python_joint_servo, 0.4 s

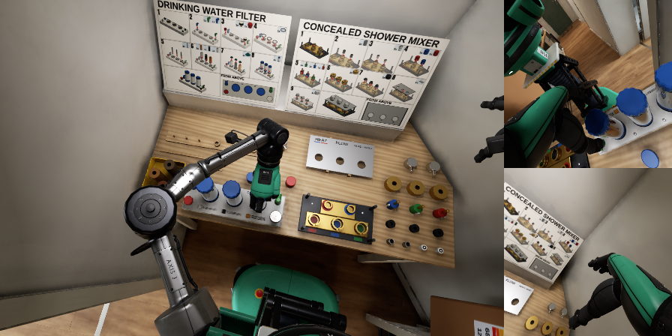R joints -30 138 48 94 94 -53 48, 586 -208 465, 21 0 -98, 98 0 21, 96, tips 15 -12 123, 21 106 124, 4 106 125, -13 107 122, -28 104 102. L joints 102 46 -110 88 123 -103 -135, 405 232 191, 0 0 -100, 100 9 0, 71, tips 15 -4 124, 24 -90 125, 6 -89 125, -9 -39 64, -21 -39 59. Torso joints 329. Base. Camera 204 191 1023, 30 9 -95, 25 -97 -1
right.servo_j([-0.532, 2.405, 0.842, 1.646, 1.640, -0.933, 0.846])
right.gripper.move(0.096)
right.move_thumb(0.015, -0.012, 0.123)
right.move_index(0.021, 0.106, 0.124)
right.move_middle(0.004, 0.106, 0.125)
right.move_ring(-0.013, 0.107, 0.122)
right.move_little(-0.028, 0.104, 0.102)
left.servo_j([1.784, 0.799, -1.928, 1.535, 2.155, -1.799, -2.352])
left.gripper.move(0.071)
left.move_thumb(0.015, -0.004, 0.124)
left.move_index(0.024, -0.090, 0.125)
left.move_middle(0.006, -0.089, 0.125)
left.move_ring(-0.009, -0.039, 0.064)
left.move_little(-0.021, -0.039, 0.059)
torso.move(0.329)
base.move(0.000, 0.000, 0.000)

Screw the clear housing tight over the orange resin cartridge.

left.servo_j([1.889, 0.807, -1.883, 1.537, 2.231, -1.916, -2.302])
left.gripper.move(0.070)
left.move_ring(-0.009, -0.040, 0.066)
left.move_little(-0.022, -0.039, 0.059)
